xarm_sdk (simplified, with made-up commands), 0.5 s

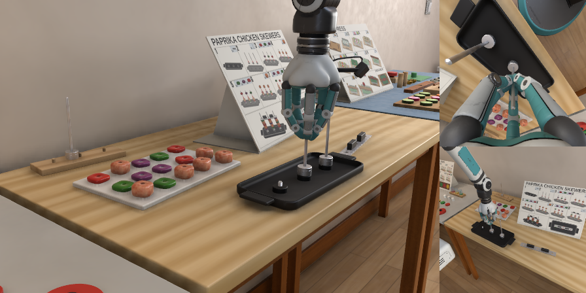R 480 5 103, 0 0 -100, 12 99 0, 2, tips 0 -7 145, 7 -2 149, 6 7 145, -5 9 145, -8 -2 144. Base. Camera 53 787 334, 61 -74 -29, -77 -64 0
arm.set_servo_cartesian([480.1, 5.4, 103.2, 179.8, 0.2, 173.1])
arm.set_gripper_position(8)
arm.move_thumb(0.0, -7.1, 145.4)
arm.move_index(7.0, -2.1, 148.7)
arm.move_middle(5.8, 7.3, 145.2)
arm.move_ring(-4.6, 8.9, 145.4)
arm.move_little(-8.2, -1.9, 144.0)
base.move(0.0, 0.0, 0.0)

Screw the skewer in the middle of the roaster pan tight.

arm.set_servo_cartesian([481.2, 5.3, 103.9, 179.7, -0.1, 112.4])
arm.set_gripper_position(110)
arm.move_thumb(0.0, 12.9, 129.8)
arm.move_index(-28.8, 9.4, 116.8)
arm.move_middle(-13.5, -16.7, 120.3)
arm.move_ring(11.6, -17.5, 120.2)
arm.move_little(17.3, 5.4, 123.4)
base.move(0.1, 0.0, 0.0)
